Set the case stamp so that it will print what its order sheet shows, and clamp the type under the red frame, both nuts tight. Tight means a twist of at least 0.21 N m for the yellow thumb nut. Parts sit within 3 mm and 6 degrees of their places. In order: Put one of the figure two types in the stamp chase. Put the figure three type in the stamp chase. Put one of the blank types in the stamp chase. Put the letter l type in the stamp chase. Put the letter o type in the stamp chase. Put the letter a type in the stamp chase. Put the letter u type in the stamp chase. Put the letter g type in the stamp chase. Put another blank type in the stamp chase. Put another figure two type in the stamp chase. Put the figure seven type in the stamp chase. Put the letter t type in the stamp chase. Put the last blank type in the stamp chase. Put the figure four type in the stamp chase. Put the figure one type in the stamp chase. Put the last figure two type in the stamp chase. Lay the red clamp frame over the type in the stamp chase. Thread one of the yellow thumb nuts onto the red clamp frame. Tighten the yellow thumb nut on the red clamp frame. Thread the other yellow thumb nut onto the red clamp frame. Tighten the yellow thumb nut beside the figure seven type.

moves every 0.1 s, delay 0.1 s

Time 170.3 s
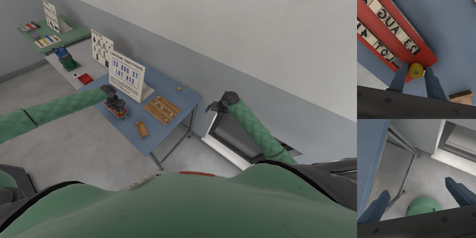C559 R562678369489596527599513493110e641658255 L389692379500600500600500503034e323596279

L501498499500441500500
L501498499500441500500
L501499499500440500500
L501499499500440500500
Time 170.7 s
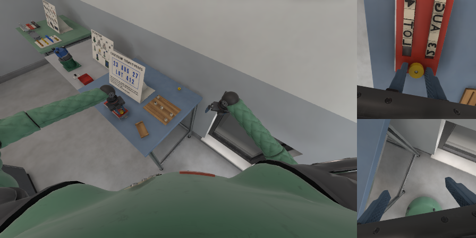C559 R562678369489596527599513493110e641658255 L389692379500600500565499576034e323600277

L501498499500441500500e505511501
L501498499500440500500
L500498499500440500500
L500499499500442500500
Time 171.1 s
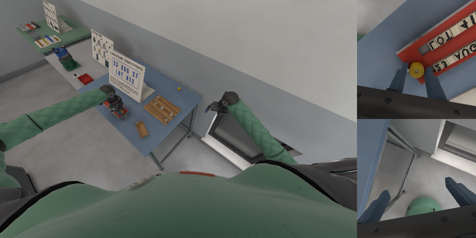C559 R562678369489596527599513493110e641658255 L389692379500600501485500599034e324604275

L500499499500441500500
L501499499500440500500
L501499499500440500500e507513500
L501498500500441500500
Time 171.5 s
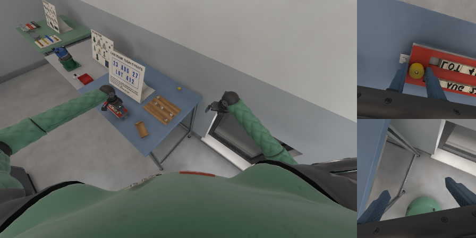C559 R562678369489596527599513493110e641658255 L389692379500600500416500555034e326609273

L501498499500442500500
L501498499500442500500
L501499499500441500500
L501499499500440500500e509515499
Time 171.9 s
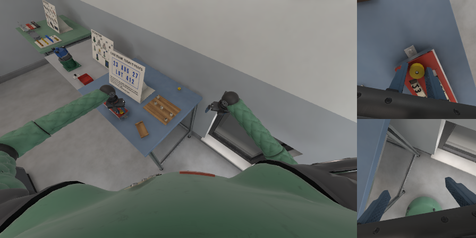C559 R562678369489596527599513493110e641658255 L389692379500600500403500474034e328615270

L501499499500441500500
L500498499500442500500
L500499499500441500500
L501498499500441500500
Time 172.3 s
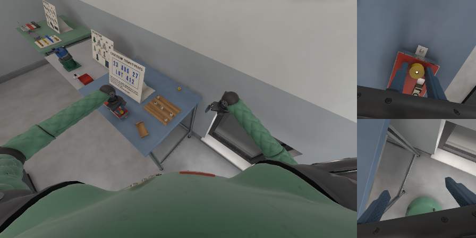C559 R562678369489596527599513493110e641658255 L389693379500600500455500410034e331621268

L501499499500440500500e513520498
L501498499500442501482
L501498499500457501500
L501499499501481500500
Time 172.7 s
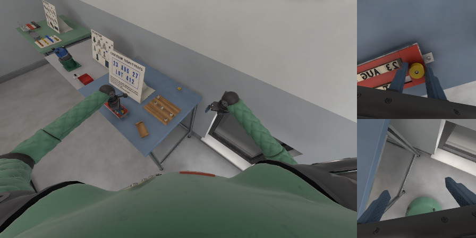C559 R562678369489596527599513493110e641658255 L389692379500600500537500407034e335628265

L500499499501495500500
L500499499500501500500
L500499499500517501500
L500499499500540501500e494486510
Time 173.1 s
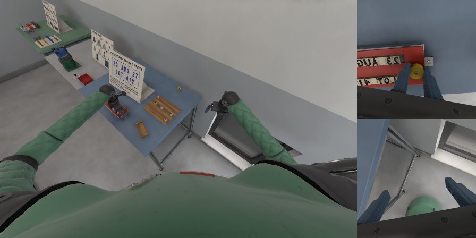C559 R562678369489596527599513493110e641658255 L389692379500600500553500415025e336630264

L500499499500555500500
L500499499500559500500
L500499499500559500500
L500499499500561500500e493483511
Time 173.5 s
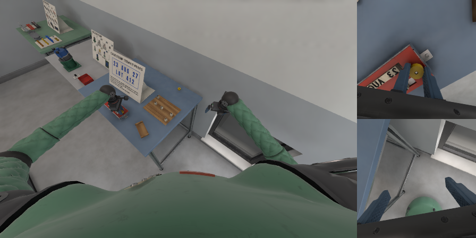C559 R562678369489596527599513493110e640658256 L389693379500600500489500401025e332624267

L500499500500559500500
L500499500500560500500
L500499500501559500500
L501499500501559500500
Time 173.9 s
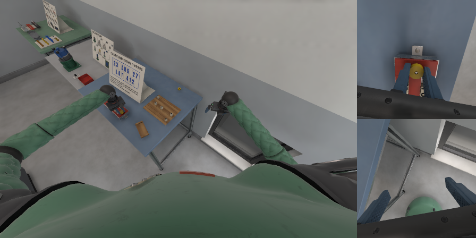C559 R562678369489596527599513493110e641658256 L389693379500600500418500443025e329617270

L501499500501561500500e496486511
L501499500501560500500
L501499500500560500500
L502499500500560500500
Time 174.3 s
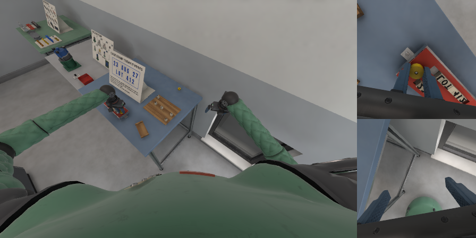C559 R562678369489596527599513493110e641658256 L389693379500600500403500523025e326611273

L502499500501559500500
L502499500501560500500e499489510
L502499500500560500500
L502499500500560500500
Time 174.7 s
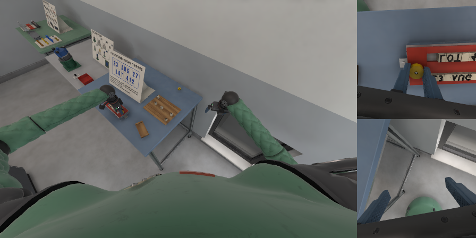C559 R562678369489596527599513493110e641658256 L389693379500600500452500588025e325606275

L503499500501560500500
L503499499501560500500
L503499499500561500500
L503499499500561500500e500490510
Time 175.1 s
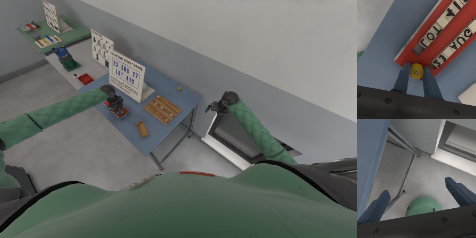C559 R562678369489596527599513493110e641658256 L389693379500600500534500594025e324602276

L503499499500559500500
L502499498500560500500
L502499498500559500500
L502499498500558500500
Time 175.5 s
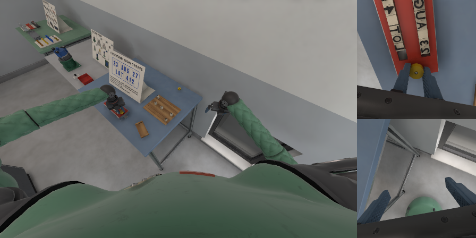C559 R562678369489596527599513493110e641658255 L389693379500600500594500535025e323597279

L502499498500542500500
L502499498500520500500
hold
hold
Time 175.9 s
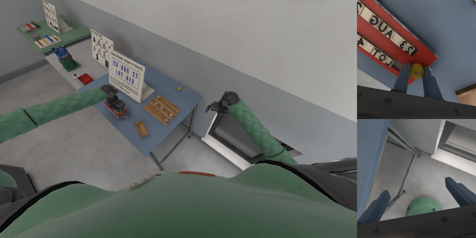C559 R562678368489596527599513493110e641658255 L389693379500600500597500478025e323595279

L501499498500500500515
L501499498500500500509
hold
L501498499
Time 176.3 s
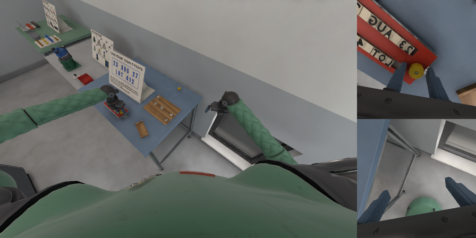C559 R562678368489596527599513493110e641658255 L389693379500600500597500477040e323595279

L501498499500499500500
L501498499500483500500
L501498499500460500500e504506503
L501499499500445500500
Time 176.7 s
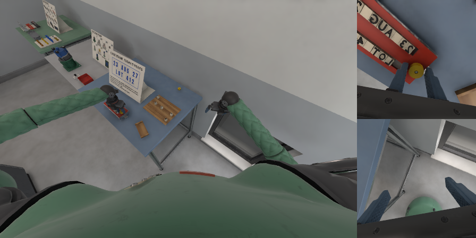C559 R562678369489596527599513493110e641658255 L389693379500600500599500485034e323596279

L501498500500442500500
L501499499500441500500
L501498499500440500500
L501498499500441500500e505510501
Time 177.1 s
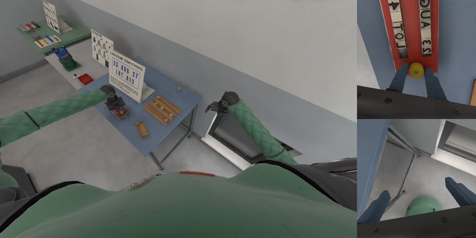C559 R562678369489596527599513493110e641658255 L389693379500600500579500561034e323599278

L501499499500440500500
L500499500500441500500
L501499499500441500500
L501498499500441500500
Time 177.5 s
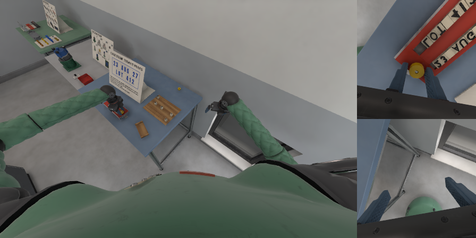C559 R562678369489596527599513493110e641658255 L389693379500600500506500600034e324603276

L501498498500442500500
L500498499500441500500e506512500
L500498500500440500500
L501499499500441500500
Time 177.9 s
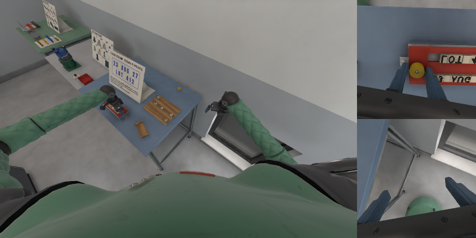C559 R562678369489596527599513493110e641658255 L389693379500600500430500571034e325608273

L501499499500441500500
L501499499500441500500e507514500
L501498499500440500500
L501498499500441500500
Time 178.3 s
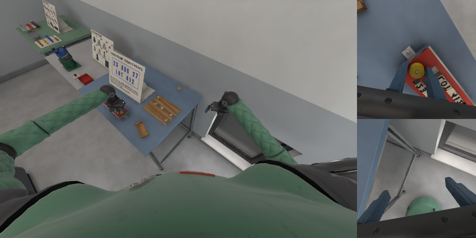C559 R562678369489596527599513493110e641658255 L389693379500600500400500495034e327613271

L501498499500440500500
L500499499500441500500
L501499499500441500500e510517498
L500499499500441500500
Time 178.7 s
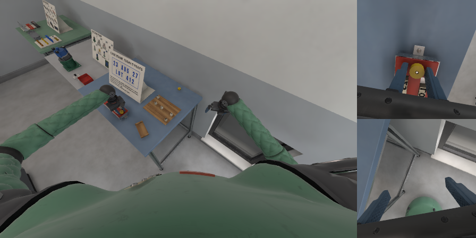C559 R562678369489596527599513493110e641658255 L389692379500600500438500422034e330619269

L501498499500440500500
L501499499500441500500
L501499499500442501482e514519498
L501499499500457501500
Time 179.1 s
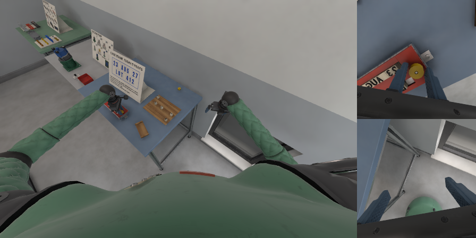C559 R562678369489596527599513493110e641658255 L389693379501600500517500401034e334626266

L501498499500479500500
L500498499
L500498498500501500500
L500498499500517500500
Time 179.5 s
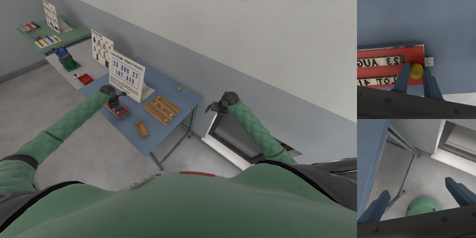C559 R562678369489596527599513493110e641658255 L389693379500600500553500415025e336630265

L500498499500540500500
L500498499500555500500
L500498499500558500500e491482512
L500498499500559500500
